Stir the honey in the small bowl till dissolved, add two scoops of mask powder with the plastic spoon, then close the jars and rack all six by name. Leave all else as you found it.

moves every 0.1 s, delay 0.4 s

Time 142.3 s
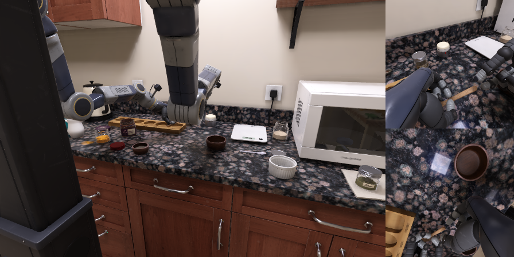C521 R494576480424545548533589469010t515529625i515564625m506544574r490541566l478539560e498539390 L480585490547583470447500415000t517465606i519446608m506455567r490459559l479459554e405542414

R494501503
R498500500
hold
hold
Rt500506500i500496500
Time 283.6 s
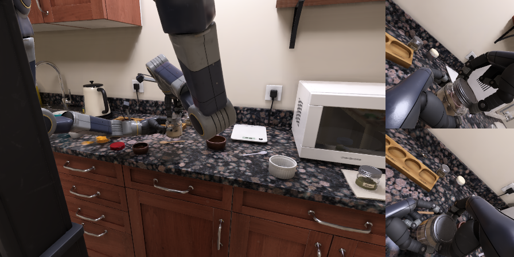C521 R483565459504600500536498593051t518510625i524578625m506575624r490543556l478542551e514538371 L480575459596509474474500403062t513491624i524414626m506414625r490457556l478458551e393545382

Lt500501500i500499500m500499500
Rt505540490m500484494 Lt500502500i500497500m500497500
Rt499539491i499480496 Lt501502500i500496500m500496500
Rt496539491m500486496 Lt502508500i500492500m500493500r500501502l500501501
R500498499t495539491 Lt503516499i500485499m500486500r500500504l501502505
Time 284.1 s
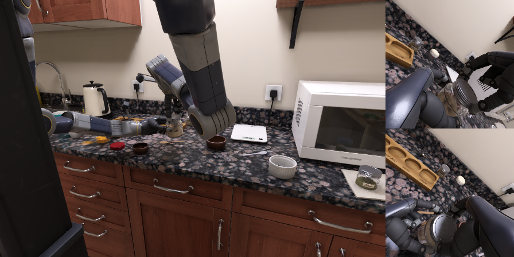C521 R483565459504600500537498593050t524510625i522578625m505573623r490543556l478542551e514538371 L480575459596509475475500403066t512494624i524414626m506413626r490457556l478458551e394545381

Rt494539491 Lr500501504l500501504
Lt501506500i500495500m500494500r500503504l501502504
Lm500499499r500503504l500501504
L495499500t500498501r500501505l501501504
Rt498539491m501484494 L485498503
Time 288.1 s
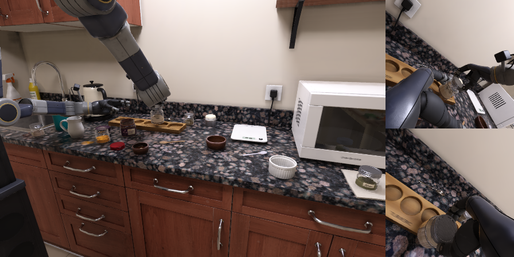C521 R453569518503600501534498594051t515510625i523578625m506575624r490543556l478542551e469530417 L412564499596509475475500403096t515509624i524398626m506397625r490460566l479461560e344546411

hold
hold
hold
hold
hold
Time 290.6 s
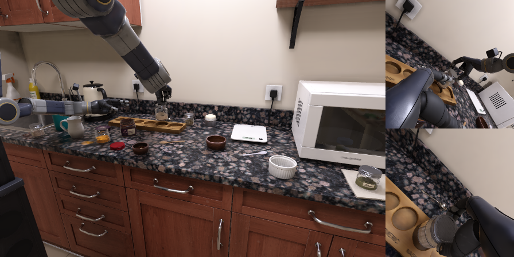C521 R458573532501600500514500599051t515510625i523578625m506575624r490543556l478542551e469520428 L413564499596509475475500403096t515509624i524398626m506397625r490460566l479461560e343546411

R500507498500516500500
R500507498500516500500
R499507498500514500500
R499507498500512500500
R500504499500507499500
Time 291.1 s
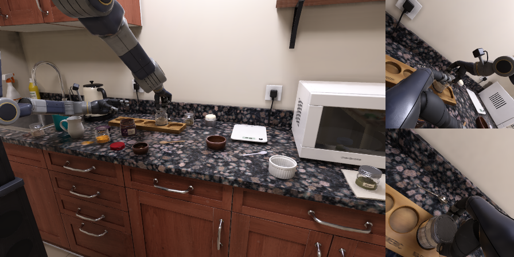C521 R458578532501600498537501593051t515510625i523578625m506575624r490543556l478542551e464520430 L413564499596509475475500403096t515509624i524398626m506397625r490460566l479461560e343546411

hold
R500500498500500500500
hold
R500501498t501530495i499485497m500487496 L498499499500499501500t500495500i500502499m500505500
Rt500510499i500495499m500495499 L487499499501496504500t500494500i500507499m500506500
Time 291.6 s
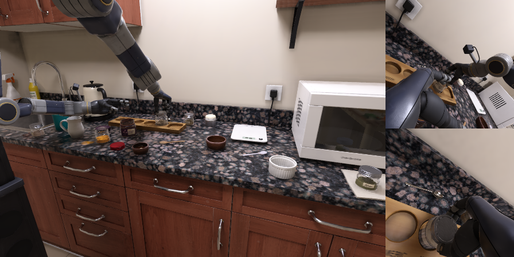C521 R458581532501600498552501585051t515510625i523578625m506576624r490543556l478542551e460519433 L413564499596509475475500403096t515509624i524398626m506397625r490460566l479461560e343546411

Rt500499500i500501500m500501500 L474498498501491509500t500495500i500503499m500506500
Rt500498500i499502500m500502500 L461498497499487514500t500499500m500501500
R500499497t500497500i499503500m500503500 L452498498496484517500t500492501i500503501m500505500r500500499l500500499
R500493498t500496500i500504500m500503500 L448497499493483519500t500499500i500502500m500501500r500500501l500499500
R500485499t500492500i500512500m500512501r500498504l500499502 L447496499491482520500t500495501i500504501m500503501r500500499l500500499
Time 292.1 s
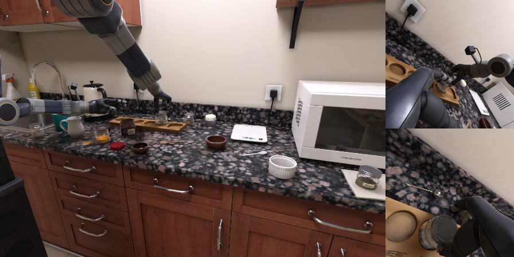C521 R458581532500600498552501585054t514509624i524579625m506577624r490543556l478542551e460519433 L407564499597516481481499402084t515503624i524404625m506403625r490460566l479461560e346545406

R501477500t501491500i500513500m500514501r500499503l501498506 L447495500490482520500t500502500i500501500m500500501r500500501l500500501
R501473500t501494500i500508500r500498507e508494502 L449495500490483519500i500499500
R500476500t500498500r500499504l500500502 L449496500490483519500t500502499i500499499
R500481499t500501500r500500503l500500502 L448496501490482520500i500499500
R500489498r500500502 L448497500490482520500m500500499
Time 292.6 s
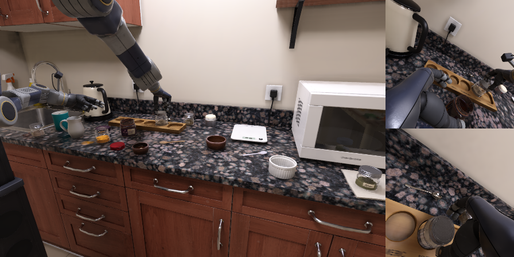C521 R458576532501600498552501585075t515501625i523592626m506589625r490542559l478540554e462519432 L379563500587548507516485402077t515499625i524407626m506406626r490460565l478461559e357542394

Rr500500502l501499503 L449497499490482520500
Rr500500502 L449498500490483520500
Rr500500502 L450499501490483520500
Rr500499501 L451499499490482520500
L450499498490482519500
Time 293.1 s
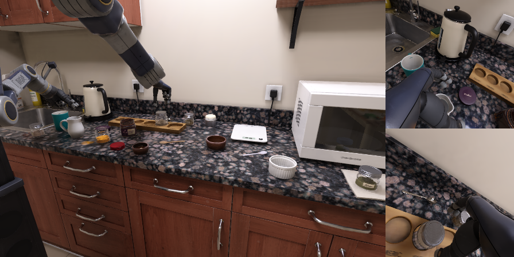C521 R458568532501600498552501585079t515499624i523594626m506593625r490541564l479539558e464517433 L350563500559578520554480418080t515501624i524405626m506406625r490460566l478461560e356543396

L450501499489483519500
L451505501489483518500
L454513503488484515500
L459521503488486512500
L470523501491489508500
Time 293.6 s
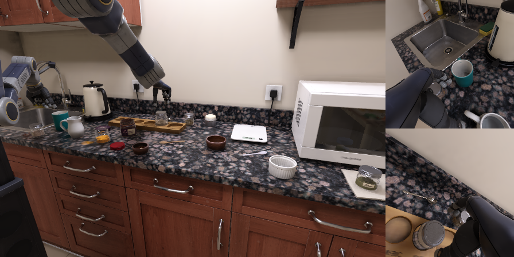C521 R458568532501600498552501585079t515499624i523594626m506593625r490540566l479539560e464517433 L321564499521596517582492444080t515501624i524405626m506406625r490460566l478461560e348545406

L481519500494493505500
L491510499497496502500
hold
hold
hold
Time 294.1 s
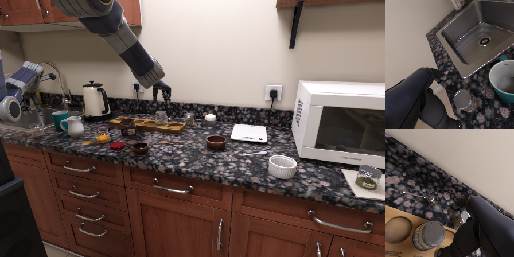C521 R458568532501600498552501585079t515499624i523594626m506593625r490540566l479539560e464517433 L301574500500600501594500466080t515501624i524405626m506406625r490460566l478461560e342546416

L501500499
hold
L501500499
L502501499
hold
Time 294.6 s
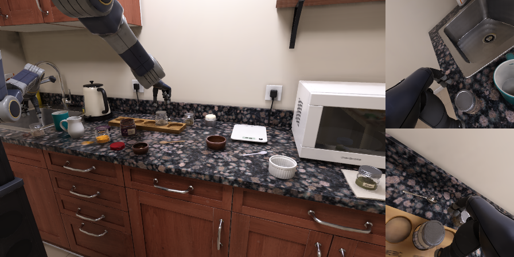C521 R458568532501600498552501585079t515499624i523594626m506593625r490540566l479539560e464517433 L300575500500600500594500467080t515501624i524405626m506406625r490460566l478461560e341545416

hold
hold
L498508502
L497517506
L497520505
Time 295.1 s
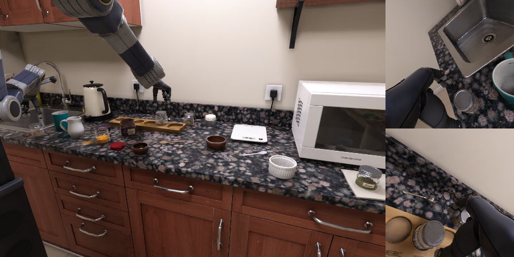C521 R458568532501600498552501585079t515499624i523594626m506593625r490540566l479539560e464517433 L300575500500600500594500467080t515501624i524405626m506406625r490460566l478461560e342545416

L498520503
L499520501
L500517499
L500509498
L501502499
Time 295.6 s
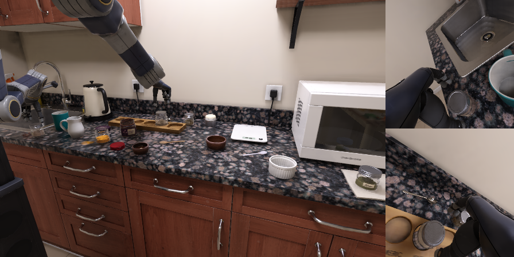C521 R458568532501600498552501585079t515499624i523594626m506593625r490540566l479539560e464517433 L299584503500600500594500467080t515501624i524405626m506406625r490460566l478461560e341545417

hold
hold
hold
hold
L499499498
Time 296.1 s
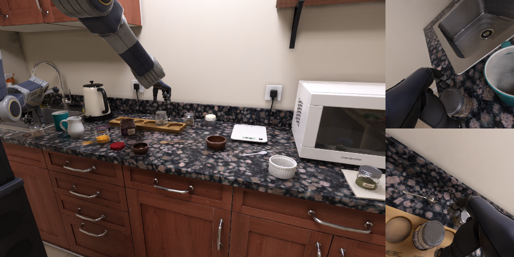C521 R458568532501600498552501585079t515499624i523594626m506593625r490540566l479539560e464517433 L299589503500600500594500467080t515501624i524405626m506406625r490460566l478461560e342545416

L499498498
hold
hold
hold
R499499488 Lt500491500i500508500m500509500
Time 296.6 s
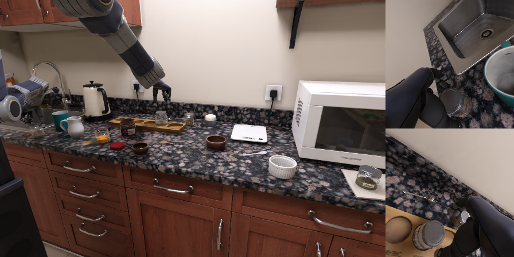C521 R458568532501600498552501585079t515499624i523594626m506593625r490540566l479539560e464517433 L299588503500600500594500467080t515501624i524405626m506406625r490460566l478461560e342545416

R497498475 Lt500487500i500511500m500512500
R495497462 Lt500487500i500511500m500512500
R494496455 Lt500489500i500511500m500512500
R495497453 Lt500490500i500511500m500512500
R495497456e504520468 Lt500503500i500512500m500501500
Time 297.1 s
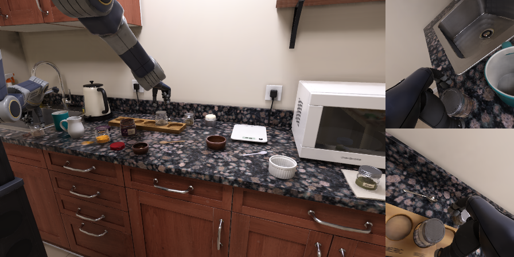C521 R457568527501600498552501585079t515499624i523594626m506594625r490540566l479539560e466521429 L299589503500600500594500467065t515493624i524412626m506414625r490460566l478461560e342545416

R495498464 Lt500495499i500502499m500502499r500500499l501500499
R496498474 L501498499t501479497i499506499m500508498r500500497l501500497
R498499486 L501491500t503464492i498511497m499514496e495499501
L500481500t503463491i498516497m499517495r500500497l501500497
L498471495t503463490i498519496m500520494r500500497l501500497
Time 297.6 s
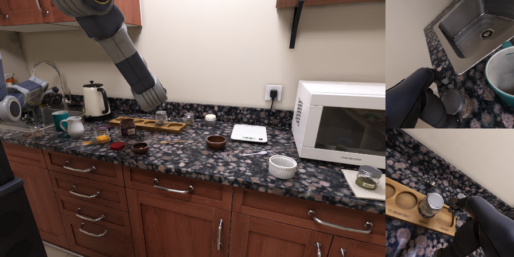C521 R454566505501600499552500585079t515499624i523594626m506594625r490540566l479539560e468534411 L299588503500600500594500467051t515490624i524424626m506422625r490460566l479461560e342546416

L498463490500501500500r500500497
L495459480500502500500r500500497l500500498
L494458471500503500500r500500497l500500498
L496458467500503500500
L500459466500503500500r500499498l500499498
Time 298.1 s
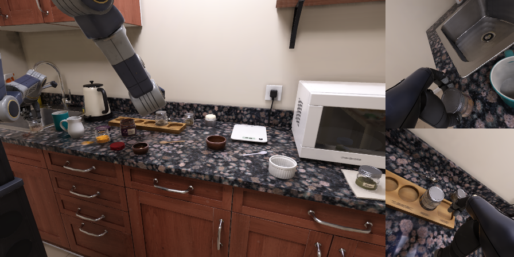C521 R454566502501600498552501585079t515499624i523594626m506594625r490540566l479539560e468535408 L298577501500600500594500466047t516485624i525423625m506422625r490460561l480461555e340545417

L505460468499504500500
L511461473499506500500
L525468488500510500500r499499499l500499499
L539478504500513500500
L545487517499513500500
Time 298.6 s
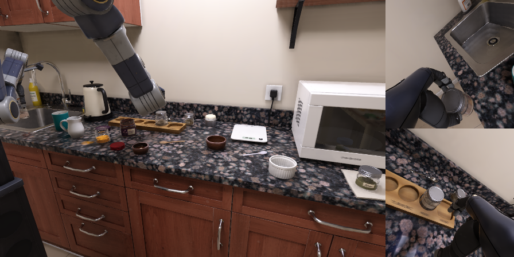C521 R454566502501600498552501585079t515499624i523594626m506594625r490540566l479539560e468535408 L297557486500600501592500462047t516485624i525423625m506422625r491460558l479460552e344546412

L545493524499512500500r500499499l500499499
L546498526500512499500
L546500525500512499500
L546500523500513500500e489498521
L546499522500513500500
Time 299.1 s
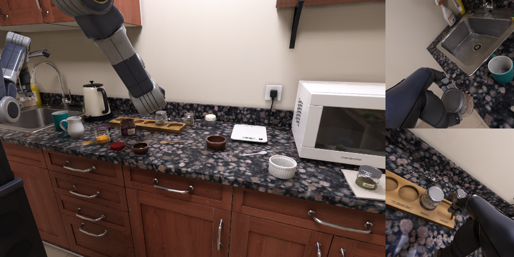C521 R454566502501600498552501585079t515499624i523594626m506594625r490540566l479539560e468535408 L314544486499600500583501444047t516485624i525423625m506422625r490459557l478459551e343546413

R500499498 L547497523500512499500
L548497524501512499500
L547500524501512499500
L546503525500512499500
L543506527500511500500
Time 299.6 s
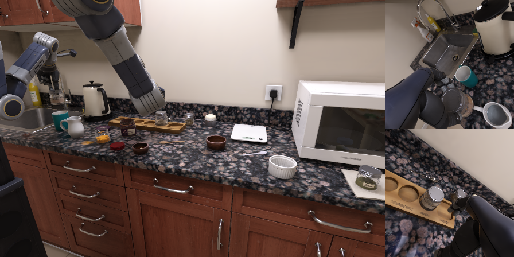C521 R454566502501600498552501585079t515499624i523594626m506594625r490540566l479539560e468535408 L342544502499600499566500425047t516485624i525423625m506422625r490458556l478458551e337544427

L539509529501510500500
L534514533501508499500
L530519536500506499500e504488525
L525524537501504499500
L522528537501503499500
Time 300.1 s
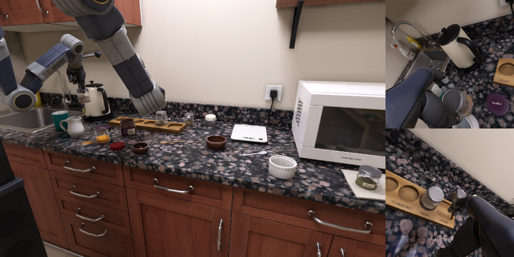C521 R454566502501600498552501585079t515499624i523594626m506594625r490540566l479539560e468535408 L364546515499600499550500413047t516485624i525423625m506422625r490458556l478458551e338540440

L520530537501503499500
L519530538
L518529536501502500500
L518527533501502500500
L515521526
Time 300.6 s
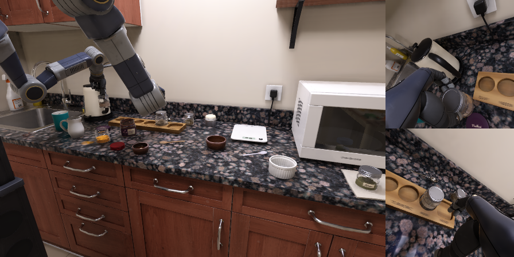C521 R454566502501600498552501585079t515499624i523594626m506594625r490540566l479539560e468535408 L381561538500600499541499409047t516485624i525423625m506422625r490458556l478458551e343533455

L511513518501501499500
L505505509
hold
hold
hold
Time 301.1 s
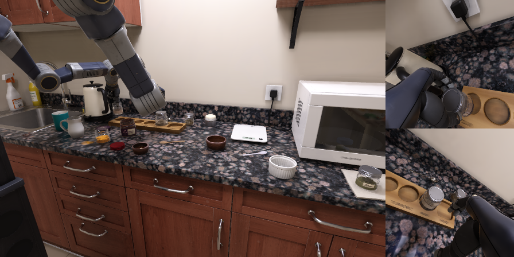C521 R454566502501600498552501585079t515499624i523594626m506594625r490540566l479539560e468535408 L390574554500600499539499408047t516485624i525423625m506422625r490458556l478458551e352524466

hold
hold
L500500499
hold
hold
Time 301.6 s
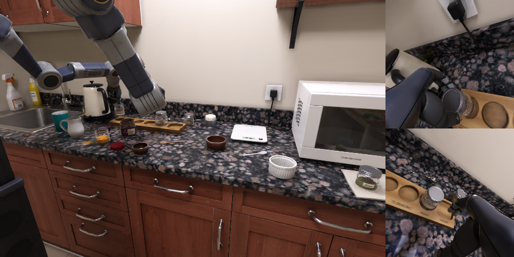C521 R454566502501600498552501585079t515499624i523594626m506594625r490540566l479539560e468535408 L390574555500600500538500408047t516485624i525423625m506422625r490458556l478458551e352524466

L499498499
hold
hold
hold
L500507499500500501500
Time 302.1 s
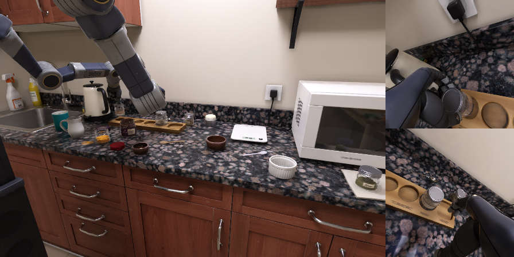C521 R454566502501600498552501585079t515499624i523594626m506594625r490540566l479539560e468535408 L390575555500600500538500408047t516485624i525423625m506422625r490458556l478458551e352524466

L500515498500501502500
L500515498500505502500
L499511499500510502500
L499508499500514501500
L499506498500515500500
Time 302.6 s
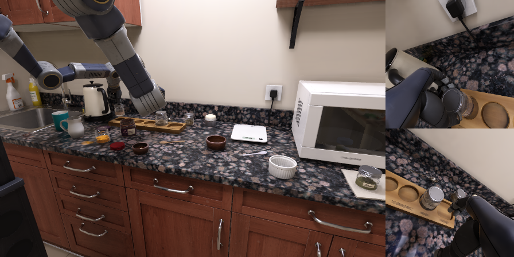C521 R454566502501600498552501585079t515499624i523594626m506594625r490540566l479539560e468535408 L390578555499600500538500407047t516485624i525423625m506422625r490458556l478458551e353523466

L499506498500516500500
L499506500500515500500e489501500
L499507500500514499500e491500501
L499506500500512499500
L498505499
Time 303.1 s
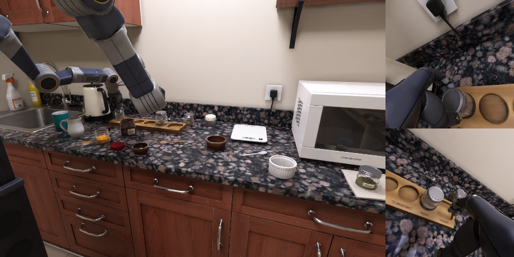C521 R454566502501600498552501585079t515499624i523594626m506594625r490540566l479539560e468535408 L390583555497600500514500401047t516485624i525423625m506422625r490458556l478458551e349526463

hold
L497503500500500500500
L497503500
hold
R499498500 Lt500471494i497514498m500513497r500499500
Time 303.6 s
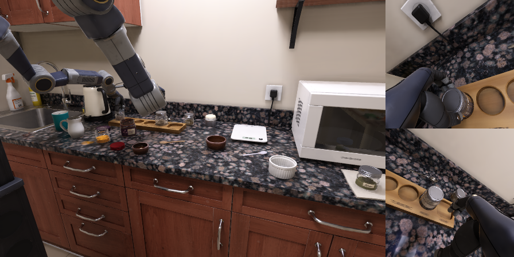C521 R454566501500600498552501585079t515499624i523594626m506594625r490540566l479539560e468535408 L390585555497600500497500400047t517486625i525424625m506424625r490458556l478458551e346527463

R499489499 Lt500490499i499505499m500504499
R500480499 Lt500501500i500499500m500499500r500501500
R500477499 Lt500501500i500498500m500498500r500501500
R499479499 L498501499t500501500i500496500m500496500
R499487499 L499491499t499502500i500495500m500495500
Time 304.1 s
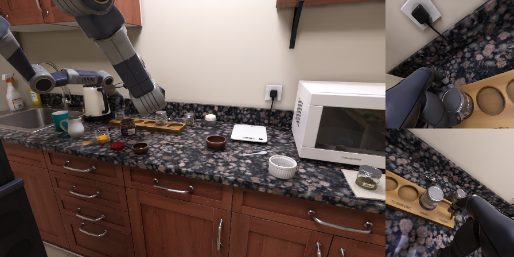C521 R454564501500600498552501585079t515499624i523594626m506594625r490540566l479539560e468535409 L390585555498600501497501400048t518487625i524424626m506424625r490457556l478458551e346527463

L500480498t498509499i500489500m500488500r500500503l500501503
R500499498 L500470495t498510500i499488500m500488501r500501504
L502467489500501500500t498506500r500501507l501502506
L508477473500503500500l500501503
L513491457499504500500t499499500r500501504
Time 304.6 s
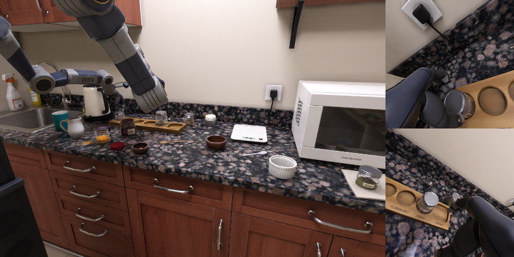C521 R454556502501600498552501585079t515499624i523594626m506594625r490540566l479539560e469533411 L389582555497600500497500400061t517493625i525417626m506417625r490458557l478459551e345527463

L515498448499505500500r500500502l500500502
L515499445500505500500r500500502
L516499445500505500500e495517469
L517500445499506500500l500500502
L516501447499506500500
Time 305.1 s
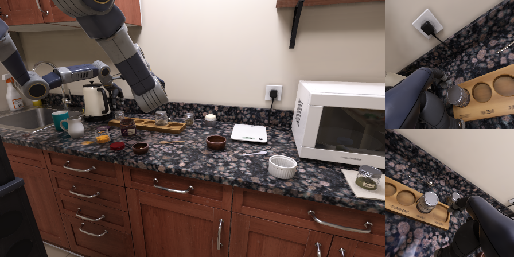C521 R454556502500600498552501585079t515499624i523594626m506594625r490540566l479539560e469533411 L393573542498600500493500400075t515499625i524408625m506408626r490460564l478460556e343532457

L516501448499505500500l501500501
L515500449499505500500
L513500450499505500500
L512501450499505499500
L511502450500505499500
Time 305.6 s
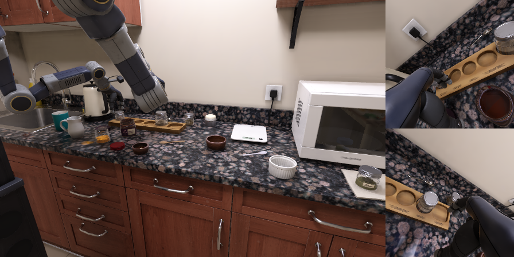C521 R454556501500600498552501585079t515499624i523594626m506594625r490540566l479539560e469533412 L403572511498600501482501402075t515498625i524408625m506408626r490460566l478461559e341542435

L512506450500505500500
L513511451499505500500
L512519456499505500500
L510525464500504500500
L507525473500503500500
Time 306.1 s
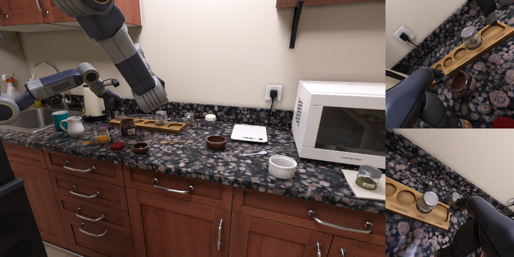C521 R454556501500600498552501585079t515499624i523594626m506594625r490540566l479539560e469533412 L410574484499600501473501404075t515498625i524408625m506408626r490460566l479460559e342546414

L504520483
L501511492
hold
L499499499
L499499499
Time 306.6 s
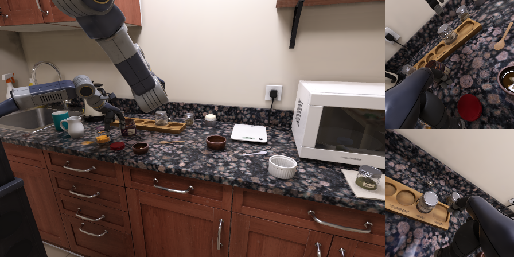C521 R454556501500600498552501585079t515499624i523594626m506594625r490540566l479539560e469533412 L415585467499600500467500406075t515498625i524408625m506408626r490460566l479460559e341544399

L499501499t500504500i500495500m500495500
L499510499t500507500i500493500m500493500e502499494
L499520498
L499524498
L499524499
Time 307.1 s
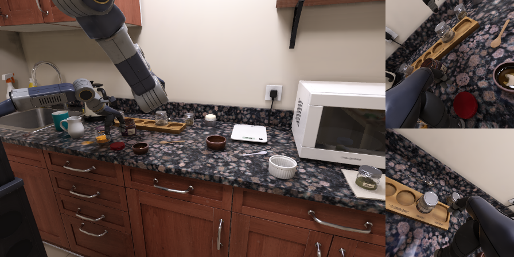C521 R454556501500600498552501585079t515499624i523594626m506594625r490540566l479539560e469533412 L415586466499600500467500406077t515499625i524407625m506407626r490460566l479460559e340544398

L499522500
L499519500
L499510500
hold
L499501499
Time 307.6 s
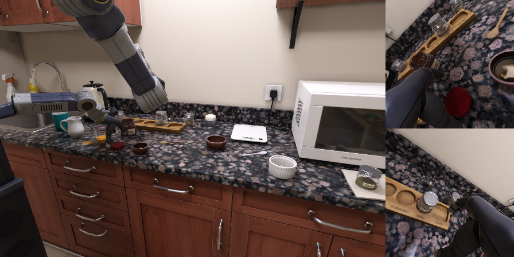C521 R454556501500600498552501585079t515499624i523594626m506594625r490540566l479539560e469533412 L415598466499600500467500406089t515505624i524401625m506401626r490460566l479460559e341544396

Lm500498500
Lt500496500i500504500m500504500
Lt500488500i500512500m500512500
Li500512500
Lt500490500i500511500m500512500
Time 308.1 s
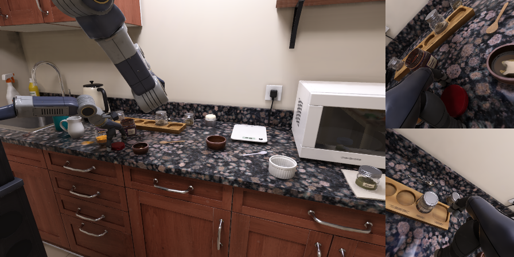C521 R454556501500600498552501585079t515499624i523594626m506594625r490540566l479539560e469533412 L415601466500600501467500406089t515505624i524401625m506402625r490460566l479460559e341544396

L499499498t500489500i500512500m500512500
L500493498t500489500i500512500m500512500
L500484500t500502500i500499500
L499474501t501487499i499504499m500503499r500500499l500500499
L497468501500498500500t502471497i499510499m500508498r500500497l500500497
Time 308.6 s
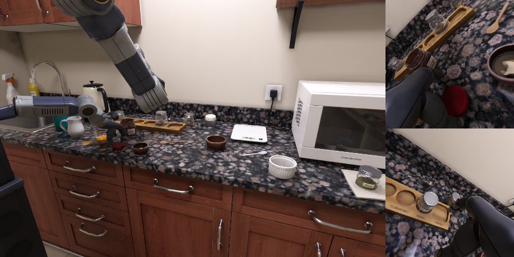C521 R454556501500600498552501585079t515499624i523594626m506594625r490540566l479539560e469533412 L415601466499600500467500406061t515493625i524416626m506416625r490460566l479460559e341544396

L492462504500495500500t503460492i498517497m500513496
L485459509500491500500t502464493i498518498m499516496r500500497l501500497
L474467516500485500500t503463492i498521497m499519495r500500497
L466478522500479500500l500500498
L463489524500477500500r500500497l500500498
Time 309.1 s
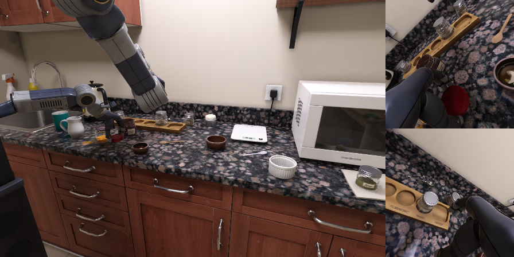C521 R454556501500600498552501585079t515499624i523594626m506594625r490540566l479539560e469533412 L413586468500600500470500405058t515491625i524417625m506418625r490460563l479460557e341544397

L464497522500478500500
L471500516500482501500r500499497l500499498
L479499511500487501500
L489499505501493501500
Lt502463492r499499499l500499499
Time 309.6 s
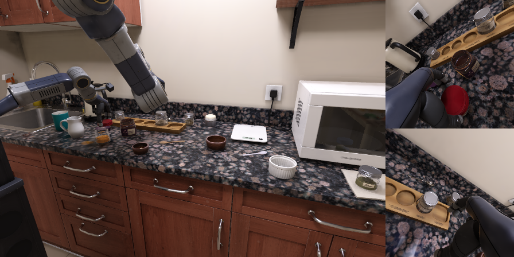C521 R454556501500600498552501585079t515499624i523594626m506594625r490540566l479539560e469533412 L396576479500600500506500400057t515490625i524417625m505419625r491460559l479460554e342544399

L500500499500500500500
hold
Lr500499499l500499499
L500501499
L501507499
